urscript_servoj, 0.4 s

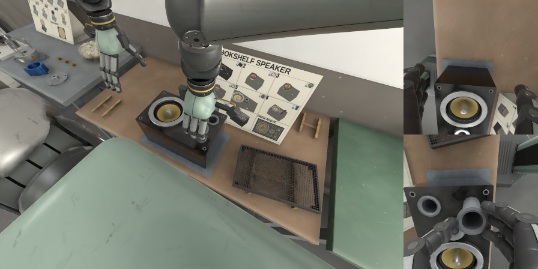R joints 129 -14 -96 98 -67 35 21, 328 173 222, -1 0 -100, -99 -11 1, 42, tips 0 -28 145, 23 23 146, 0 32 147, -23 23 146. L joints 8 132 -9 117 -69 37 -59, 362 494 263, -1 0 -100, 100 6 -1, 126, tips 0 76 145, 23 -74 147, 0 -74 147, -23 -74 146. Torso joints 657. Base. Camera 112 39 589, 45 27 -85, 52 -85 0
servoj([2.2449, -0.2530, -1.6838, 1.7099, -1.1657, 0.6067, 0.3679]) # right
rq_move(169) # right
set_thumb([0.000, -0.028, 0.145]) # right
set_index([0.023, 0.023, 0.146]) # right
set_middle([0.000, 0.032, 0.147]) # right
set_ring([-0.023, 0.023, 0.146]) # right
servoj([0.1358, 2.3102, -0.1647, 2.0497, -1.2026, 0.6453, -1.0250]) # left
rq_move(0) # left
set_thumb([0.000, 0.076, 0.145]) # left
set_index([0.023, -0.074, 0.147]) # left
set_middle([0.000, -0.074, 0.147]) # left
set_ring([-0.023, -0.074, 0.146]) # left
set_torso([0.657])
set_base([0.000, 0.000, 0.0000])

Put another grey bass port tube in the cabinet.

servoj([2.2361, -0.2569, -1.7059, 1.7261, -1.1363, 0.5875, 0.3861]) # right
rq_move(199) # right
set_thumb([0.000, -0.019, 0.142]) # right
set_index([0.023, 0.021, 0.145]) # right
set_middle([0.000, 0.019, 0.144]) # right
set_ring([-0.023, 0.022, 0.145]) # right
servoj([0.1360, 2.3081, -0.1662, 2.0515, -1.2015, 0.6423, -1.0237]) # left
set_torso([0.658])
set_base([0.000, 0.000, -0.0003])
